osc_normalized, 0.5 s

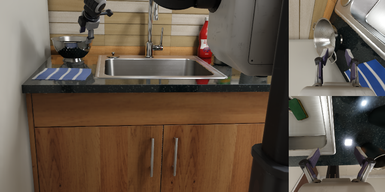R 662 -96 259, 0 0 -100, 0 -100 0, 96. L 814 495 306, 69 24 -68, -54 -45 -71, 50. Camera -614 392 469, 95 -11 -30, -11 -99 3

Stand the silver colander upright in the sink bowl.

[0.000, 0.000, 0.000, 0.000, 0.000, 0.000, -1.00, 0.028, 0.002, 0.001, 0.022, -0.015, -0.018, -0.05]
